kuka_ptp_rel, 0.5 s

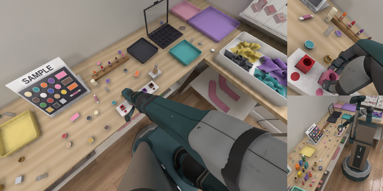R joints -92 0 140 1 3, 26 414 51, -3 3 -100, 0 100 3, 20, tips 15 27 124, 21 61 126, 4 62 125. Torso joints 480. Base. Head 52 69. Camera -25 217 606, 23 28 -93, 78 -62 0

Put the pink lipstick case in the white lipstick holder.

PTP_REL {A1 -0.12, A2 1.33, A3 0.34, A4 -1.68, A5 0.08}
GRIP(5.3)
